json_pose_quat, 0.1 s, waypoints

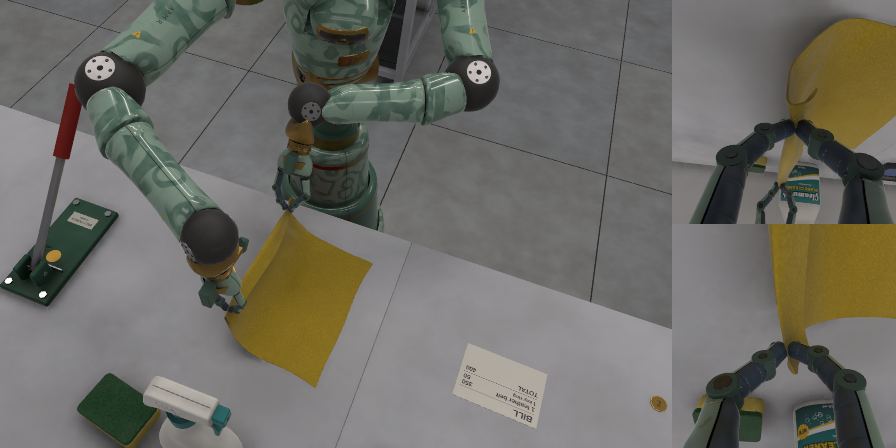R 404 -347 97, 1 0 -100, 71 71 1, 0, tips 0 -3 97, 0 7 97. L 260 -204 96, 29 -37 -88, 71 70 -6, 0, tips 0 12 96, 0 1 96. Camera 803 -387 825, -53 27 -81, 40 91 4
{"right": {"position": [0.404, -0.347, 0.097], "rotation": [0.003, 0.383, 0.924, 0.002], "gripper": 0.000, "thumb": [0.000, -0.003, 0.097], "index": [0.000, 0.007, 0.097]}, "left": {"position": [0.260, -0.204, 0.096], "rotation": [0.211, 0.368, 0.897, -0.122], "gripper": 0.000, "thumb": [0.000, 0.012, 0.096], "index": [0.000, 0.001, 0.096]}}

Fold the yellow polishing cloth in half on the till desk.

{"right": {"position": [0.395, -0.356, 0.085], "thumb": [0.000, 0.019, 0.081], "index": [0.000, -0.024, 0.074]}, "left": {"position": [0.251, -0.211, 0.084], "rotation": [0.222, 0.367, 0.894, -0.128], "thumb": [0.000, 0.003, 0.093], "index": [0.000, 0.013, 0.089]}}
